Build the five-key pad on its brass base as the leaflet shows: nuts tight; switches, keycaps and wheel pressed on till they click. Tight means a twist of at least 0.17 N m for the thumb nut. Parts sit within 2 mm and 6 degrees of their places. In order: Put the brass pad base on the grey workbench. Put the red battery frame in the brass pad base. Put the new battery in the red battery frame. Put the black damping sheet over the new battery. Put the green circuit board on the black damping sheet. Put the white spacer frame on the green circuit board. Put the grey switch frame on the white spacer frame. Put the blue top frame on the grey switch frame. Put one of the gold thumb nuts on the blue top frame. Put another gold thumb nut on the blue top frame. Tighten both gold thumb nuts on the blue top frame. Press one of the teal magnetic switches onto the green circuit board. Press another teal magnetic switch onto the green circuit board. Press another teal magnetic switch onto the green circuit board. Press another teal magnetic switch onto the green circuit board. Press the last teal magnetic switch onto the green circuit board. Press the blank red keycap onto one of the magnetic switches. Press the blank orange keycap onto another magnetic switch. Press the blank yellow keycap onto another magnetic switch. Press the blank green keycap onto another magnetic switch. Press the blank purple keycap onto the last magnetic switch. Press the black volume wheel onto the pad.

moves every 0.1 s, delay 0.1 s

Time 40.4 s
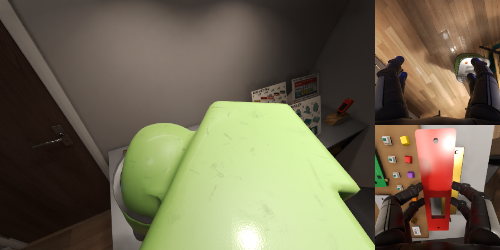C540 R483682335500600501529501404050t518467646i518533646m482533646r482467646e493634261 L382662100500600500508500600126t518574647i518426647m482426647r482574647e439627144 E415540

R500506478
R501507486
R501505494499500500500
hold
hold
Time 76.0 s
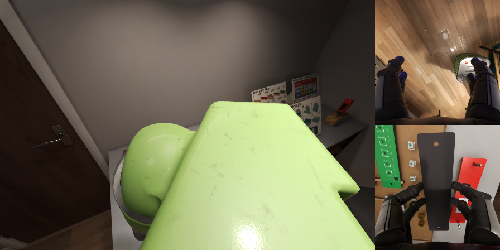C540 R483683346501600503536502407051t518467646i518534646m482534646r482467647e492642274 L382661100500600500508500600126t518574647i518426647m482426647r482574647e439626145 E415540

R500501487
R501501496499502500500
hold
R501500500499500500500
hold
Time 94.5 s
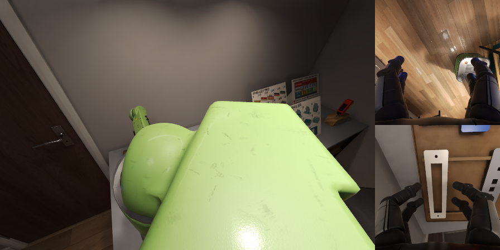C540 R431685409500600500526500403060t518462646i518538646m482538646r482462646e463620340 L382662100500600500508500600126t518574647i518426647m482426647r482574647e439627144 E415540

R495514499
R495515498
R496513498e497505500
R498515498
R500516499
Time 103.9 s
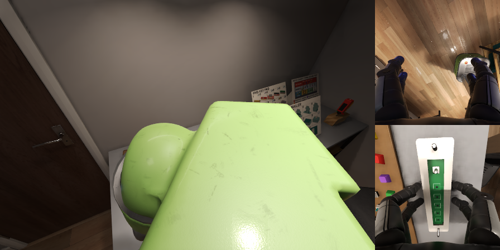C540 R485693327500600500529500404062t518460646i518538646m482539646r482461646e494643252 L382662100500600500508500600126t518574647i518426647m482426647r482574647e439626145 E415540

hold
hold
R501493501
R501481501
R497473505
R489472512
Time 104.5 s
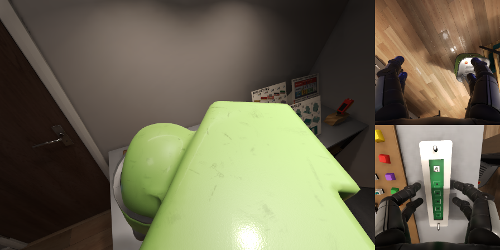C540 R485688327500600501529501404063t518460646i518540646m482540646r482460646e494642252 L382662100500600500508500600126t518574647i518426647m482426647r482574647e439626145 E415540

R478479524
R466490537
R459498545e491501554
R457500547500501500500e485500554
R457499547e480500553
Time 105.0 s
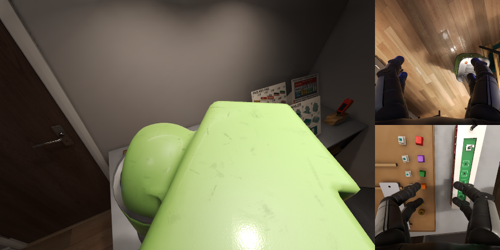C540 R468681344501600500529500404063t518460646i518540646m482540646r482460646e493641272 L382662100500600500508500600126t518574647i518426647m482426647r482574647e439627145 E415540

R456499547501501501500
R458499545
R461499542501501502500
R469503533
R481509522
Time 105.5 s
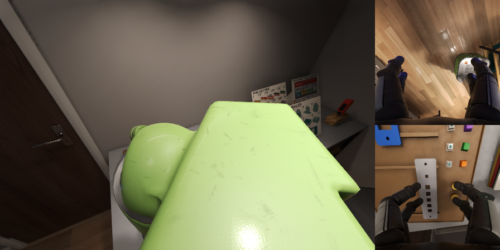C540 R445681367501600499527499404063t518460646i518540646m482540646r482460646e480639300 L382662100500600500508500600126t518574647i518426647m482426647r482574647e439627144 E415540

R491510511501500501500
R498505504
hold
R502500500
hold
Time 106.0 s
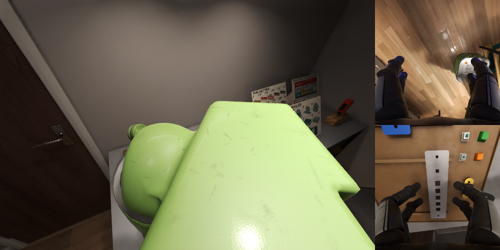C540 R441684371500600500527500404063t518460646i518540646m482540646r482460646e476640306 L382662100500600500508500600126t518574647i518426647m482426647r482574647e439627145 E415540

R499504500
R496511499
R495515498
R496513498
R497513498
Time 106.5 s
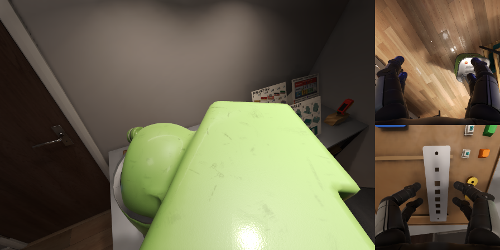C540 R439689371500600500527500404063t518460646i518540646m482540646r482460646e476642305 L382662100500600500508500600126t518574647i518426647m482426647r482574647e439627144 E415540

R499516499
R501517500
R501513500
R501508500
R501503500
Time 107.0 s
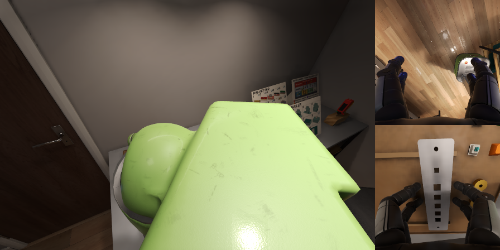C540 R439697370500600500527500404063t518460646i518540646m482540646r482460646e476645304 L382662100500600500508500600126t518574647i518426647m482426647r482574647e439627144 E415540

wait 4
R501499500
hold
R500499499
hold
R501499500
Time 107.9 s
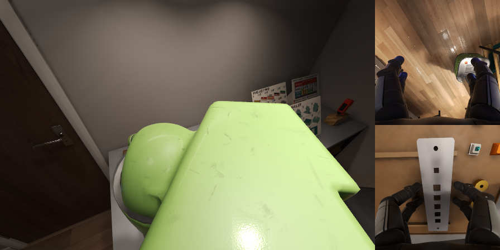C540 R438697370500600500527500404063t518460646i518540646m482540646r482460646e476645304 L382662100500600500508500600126t518574647i518426647m482426647r482574647e439627144 E415540

Rt500503500i500497500m500497500r500503500
Rt500505500i500495500m500495500r500505500
hold
Rt500505500i500495500m500495500r500505500
Rt500505500i500495500m500495500r500505500
Rt501500500i500499500m500495500r500505500
Rt500503499i500495499
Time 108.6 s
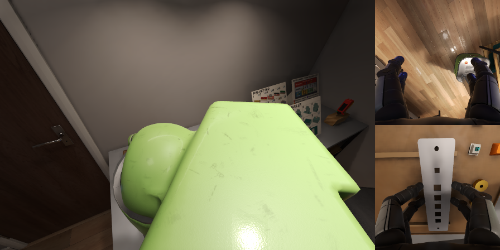C540 R439697370500600500527500404053t519465646i518535646m482534647r482465647e476645304 L382662100500600500508500600126t518574647i518426647m482426647r482574647e439627144 E415540

Rt500509498i500486497m500487497r500513497
Rt500516497i500478495m500479495r500521495
Rt500516496i500477494m500477494r500523494
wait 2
R501496500t500515497
R501492500
R502486499
R507481496
R520481487
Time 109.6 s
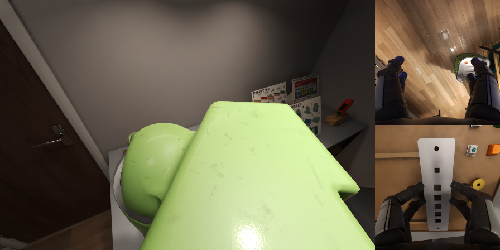C540 R439694370500600500527500404050t519467646i518533646m482533646r482467646e477644304 L382662100500600500508500600126t518574647i518426647m482426647r482574647e439627144 E415540

R535485477
R545490470500499500500
R550492467
R552493466499499499500
R551494466499498499500
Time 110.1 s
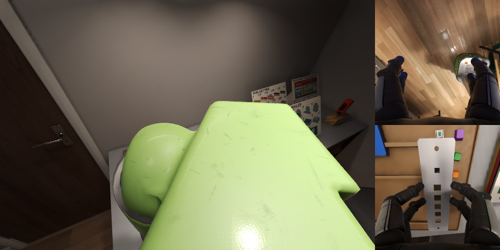C540 R457686358499600502527502404050t519467646i518533646m482533646r482467646e487644289 L382662100500600500508500600126t518574647i518426647m482426647r482574647e439627145 E415540

R547495469
R543496473499499499500
R534497479
R523498485
R512500493
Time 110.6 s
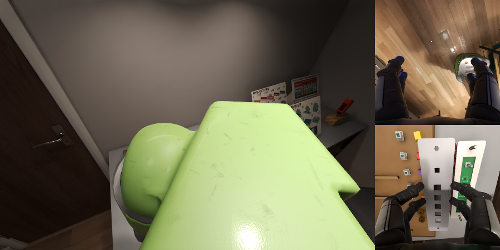C540 R480683343499600501529502404050t519467646i518533646m482533646r482467646e493641269 L382662100500600500508500600126t518574647i518426647m482426647r482574647e439627145 E415540

R505500498
hold
hold
hold
hold
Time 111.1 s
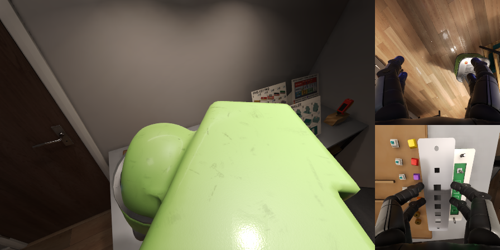C540 R483683340500600501530501404050t519467646i518533646m482533646r482467646e493641267 L382662100500600500508500600126t518574647i518426647m482426647r482574647e439627145 E415540

R501501501
hold
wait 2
R503501491
R504502481
R504503475500499500500
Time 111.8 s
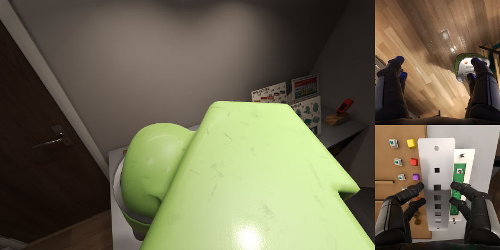C540 R484683339500600501530501404050t519467646i518533646m482533646r482467646e493641265 L382662100500600500508500600126t518574647i518426647m482426647r482574647e439627144 E415540

R504504473
R503506479
R502507487499500501500
R501505495
R501502499
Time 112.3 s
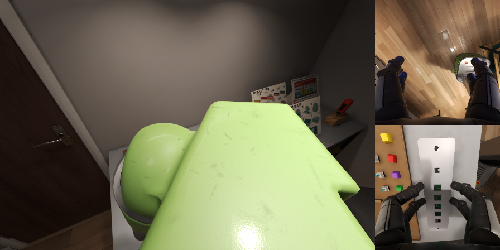C540 R485686328500600501530501405050t519467646i518533646m482533646r482467646e494640253 L382662101500600500508500600126t518574647i518426647m482426647r482574647e439627145 E415540

hold
hold
R501501501
R501503501
R501505501
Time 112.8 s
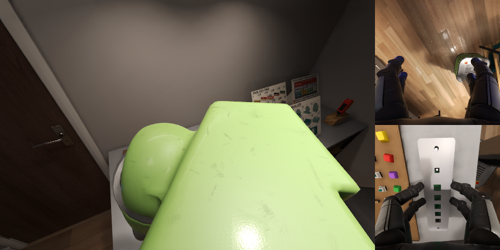C540 R485687327500600500530500405050t519467646i518533646m482533646r482467646e494640252 L382662100500600500508500600126t518574647i518426647m482426647r482574647e439627145 E415540

R501506501
hold
hold
hold
R500504500
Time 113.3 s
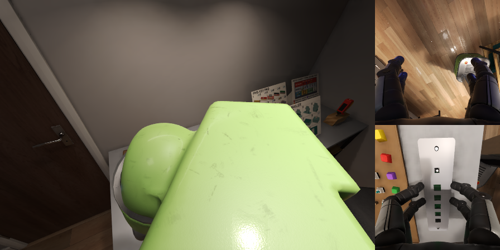C540 R485689327500600500530500405050t519467646i518533646m482533646r482467646e494641252 L382662100500600500508500600126t518574647i518426647m482426647r482574647e439627145 E415540

R500508500
R501509501
R502506501
R501503501
R501501501
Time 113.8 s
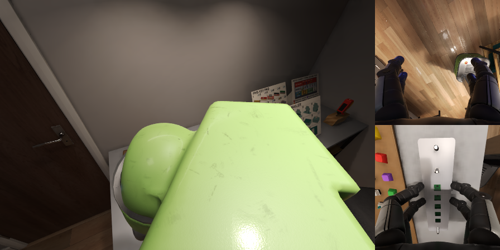C540 R485692327500600500530500405050t519467646i518533646m482533646r482467646e494642252 L382662100500600500508500600126t518574647i518426647m482426647r482574647e439627145 E415540

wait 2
Rt500511498i501483497m501483497r501516497
Rt500504499i500494499m500494499r500506499
Rt500499500i500501500m500501500r500499500
Rt500499500i500501500m500501500r500499500
Rt500498500i500502500m500502500r500498500
Rt500498500i500502500m500502500r500498500
Rt500495500i500505500m500505500r500495500
Rr500496500
Ri500503500
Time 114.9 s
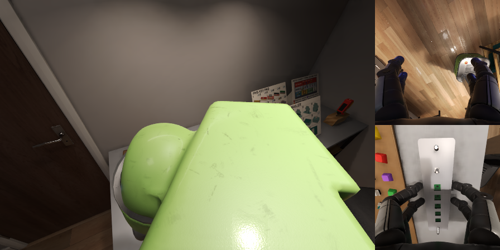C540 R485692327500600500530500405058t519463646i518537646m482537646r482463646e494642252 L382662100500600500508500600126t518574647i518426647m482426647r482574647e439627145 E415540

hold
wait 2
R501498500
R501487500
R501477504
R503475517499501499500
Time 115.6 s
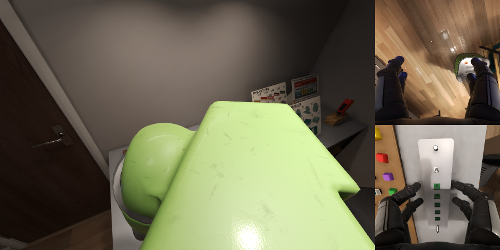C540 R485690327500600501530501405064t519460646i518540646m482540646r482460646e494641252 L382662100500600500508500600126t518574647i518426647m482426647r482574647e439627145 E415540

R506479534
R507488550
R509496561
R510499565500501500500
R510499565
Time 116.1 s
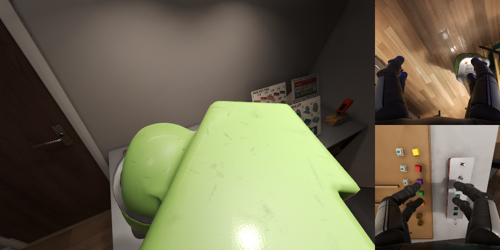C540 R487681347500600499530499404064t519460646i518540646m482540646r482460646e491639274 L382662101500600500508500600126t518574647i518426647m482426647r482574647e439627145 E415540

R510498565501501500500
R510498565502501500500
R510499565502501500500
R510500564
R510499561502501500500
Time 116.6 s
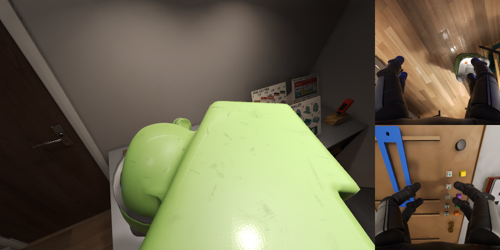C540 R492681382500600498528498404064t519460646i518540646m482540646r482460646e492636308 L382662100500600500508500600126t518574647i518426647m482426647r482574647e439627144 E415540

R508500555502501500500
R506506539502501500500
R504511522
R502508509
R500503502
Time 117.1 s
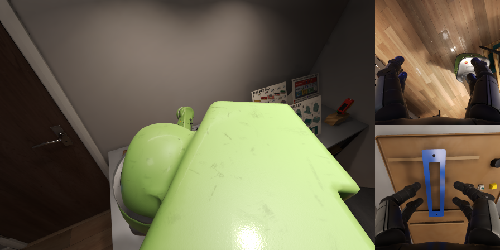C540 R496683406500600498526498404064t519460646i518540646m482540646r482460646e493629330 L382661100500600500508500600126t518574647i518426647m482426647r482574647e439626144 E415540

hold
hold
hold
hold
R499507499
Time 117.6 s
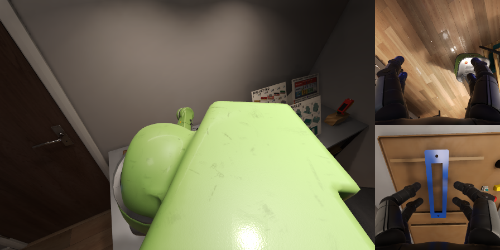C540 R496684407500600499526499403064t519460646i518540646m482540646r482460646e493630331 L382662100500600500508500600126t518574647i518426647m482426647r482574647e439627144 E415540

R496514498
R495515497
R496513498501500500500
R497515499
R499518499
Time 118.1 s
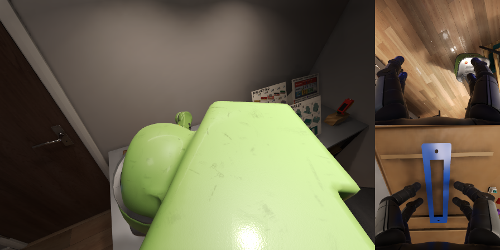C540 R493691406500600500526500403064t519460646i518540646m482540646r482460646e492632330 L382662100500600500508500600126t518574647i518426647m482426647r482574647e439627144 E415540

R501515500
R502510500
hold
R501501499
hold
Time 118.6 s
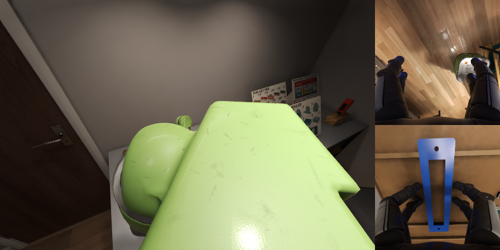C540 R493697406500600500526500403064t519460646i518540646m482540646r482460646e492634329 L382662100500600500508500600126t518574647i518426647m482426647r482574647e439627144 E415540

hold
hold
hold
R500498499
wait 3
Rt500505500i500495500m500495500r500505500
hold
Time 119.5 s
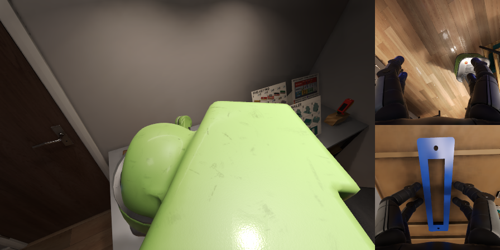C540 R493697406500600500526500403064t519460646i518540646m482540646r482460646e492635329 L382662100500600500508500600126t518574647i518426647m482426647r482574647e439627144 E415540

Rt500505500m500495500r500505500
Rt500505500i500495500m500495500r500505500
Rt500505500i500495500m500495500r500505500
Rt500501500i500499500m500499500r500501500
Rt500506499i500491499m500491499r500509499
Rt500512497i500482496m500482496r500517496
Rt500516496i500476494m500476494r500523494
hold
Ri500478494m500478494
hold
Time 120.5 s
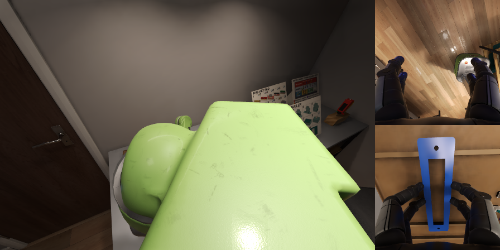C540 R493697406500600500526500403050t519467646i518533646m482533646r482467646e492635329 L382662100500600500508500600126t518574647i518426647m482426647r482574647e439627144 E415540

hold
R501496500
R501492499
R500487496
R499483491
R497484476
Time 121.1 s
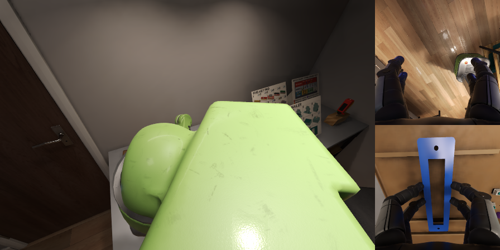C540 R493693405500600500526500403050t519467646i518533646m482533646r482467646e492634328 L382662100500600500508500600126t518574647i518426647m482426647r482574647e439627144 E415540

R495488459
R493492447499499500500
R492493442
R491494440499499500500
R491495440
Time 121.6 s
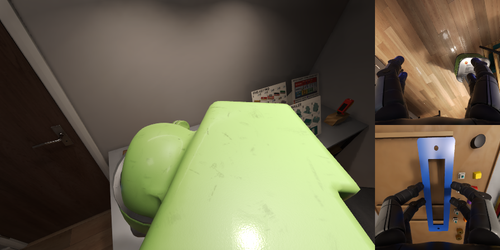C540 R489687381500600501527501404050t519467646i518533646m482533646r482467646e491640308 L382662100500600500508500600126t518574647i518426647m482426647r482574647e439627144 E415540

R491495441498499500500
R492495442
R493495445498499500500
R493496451
R495497463498499501500
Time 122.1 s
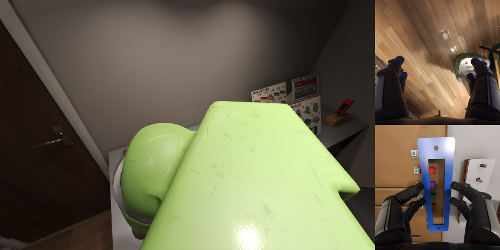C540 R485684350501600501529501404050t519467646i518533646m482533646r482467646e491642278 L382662100500600500508500600126t518574647i518426647m482426647r482574647e439627145 E415540

R497498475
R499500487
R500501496
hold
hold
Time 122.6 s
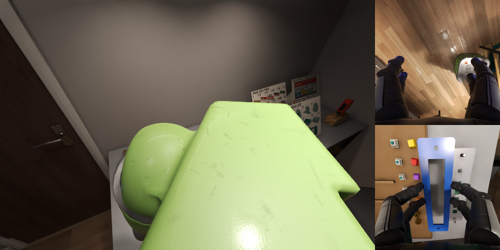C540 R483683341500600500529500404050t519467646i518533646m482533646r482467646e493641267 L382662100500600500508500600126t518574647i518426647m482426647r482574647e439627145 E415540

hold
hold
R501501501
hold
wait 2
R502501491
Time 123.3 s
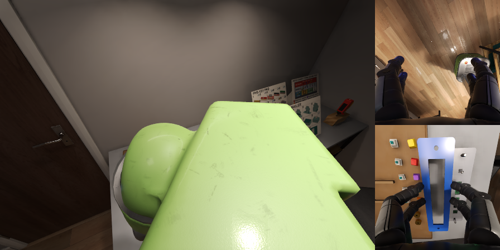C540 R483683341500600500529500404050t519467646i518533646m482533646r482467646e492641267 L382662100500600500508500600126t518574647i518426647m482426647r482574647e439627145 E415540

R503503481
R504504474
R505504473
R504506479
R503507487
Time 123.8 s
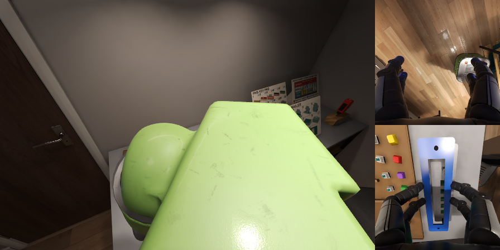C540 R485685330500600500529500404050t519467646i518533646m482533646r482467646e494640257 L382662100500600500508500600126t518574647i518426647m482426647r482574647e439627145 E415540

R501505494
hold
hold
hold
R502501501
R502503501500499499500
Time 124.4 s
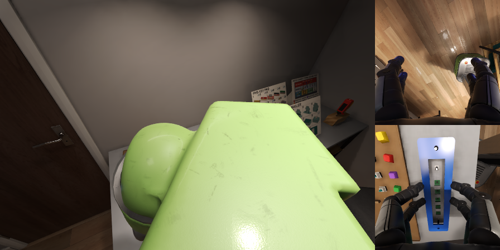C540 R485686327500600500529500404050t519467646i518533646m482533646r482467646e494640253 L382662100500600500508500600126t518574647i518426647m482426647r482574647e439627145 E415540

R501505501
R501506501500500500500
R501504501
hold
hold
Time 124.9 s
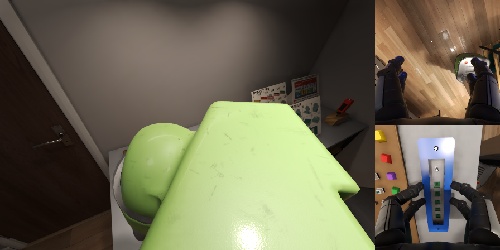C540 R485689327501600500530500405050t519467646i518533646m482533646r482467646e494641253 L382662100500600500508500600126t518574647i518426647m482426647r482574647e439627145 E415540

R501505501
R501510501
R501508501
hold
hold
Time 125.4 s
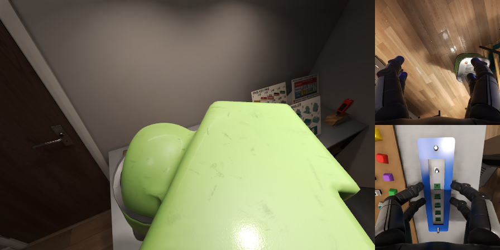C540 R485691327501600500530500405050t519467646i518533646m482533646r482467646e495642252 L382662100500600500508500600126t518574647i518426647m482426647r482574647e439627145 E415540

hold
Rt500508499i500489498m500489498r500511498
Rt500501500i500499500m500499500r500501500
Rt500499500i500501500m500501500r500499500
Rt500498500i500501500m500501500r500499500
Rt500498500i500502500m500502500r500498500
Rt500497500i500502500m500502500r500498500
Rt500496500i500505500m500505500r500495500
Ri500504500m500504500r500496500
hold
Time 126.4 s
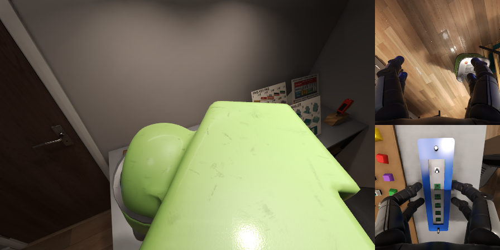C540 R485691327501600500530500405060t519462647i518538646m482538646r482462646e494642252 L382662100500600500508500600126t518574647i518426647m482426647r482574647e439627145 E415540

hold
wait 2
R501496500
R501488500
R501481501
R501477501
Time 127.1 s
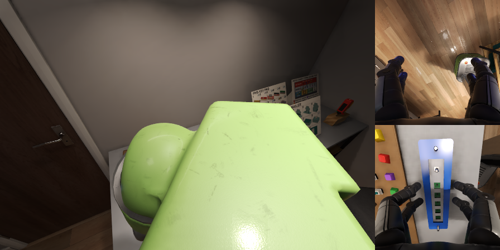C540 R485689327501600500530500405063t519460647i518540646m482540646r482460646e495641252 L382662100500600500508500600126t518574647i518426647m482426647r482574647e439627145 E415540

R501478501
R501482501
R501489501
R501495501
hold
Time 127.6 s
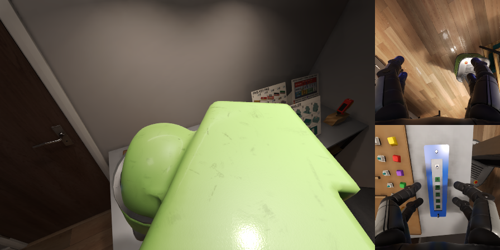C540 R485679327501600500530500405063t519460647i518540646m482540646r482460646e494637254 L382662100500600500508500600126t518574647i518426647m482426647r482574647e439627145 E415540

hold
hold
B500500498
B499500492
B499499482
B498499473
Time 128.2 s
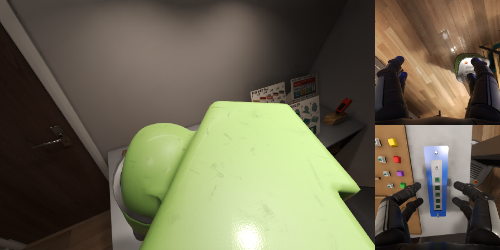C540 R485678327501600500530500405063t519460647i518540646m482540646r482460646e494637254 L382662100500600500508500600126t518574647i518426647m482426647r482574647e439627145 E415540

B497498464
B496498455
B495498447
B495498441
B494497435
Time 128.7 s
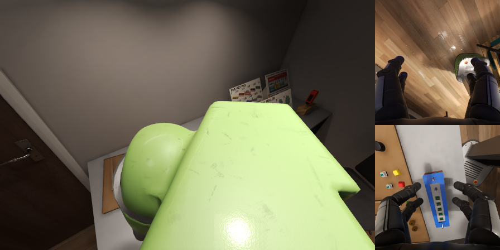C540 R485678327501600500530500405063t519460647i518540646m482540646r482460646e494637254 L382662100500600500508500600126t518574647i518426647m482426647r482574647e439627145 E415540

B494497429
B493497425
B493497422
B493497420
B493497418
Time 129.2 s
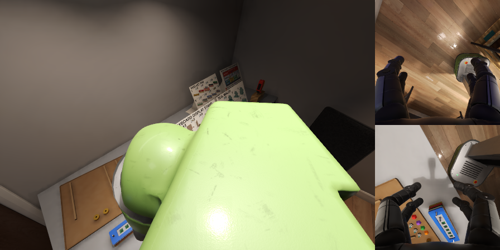C540 R485678327501600500530500405063t519460647i518540646m482540646r482460646e494637254 L382662100500600500508500600126t518574647i518426647m482426647r482574647e439627145 E415540

B493497419
B493497420
B494497423
B494497426
B494497431
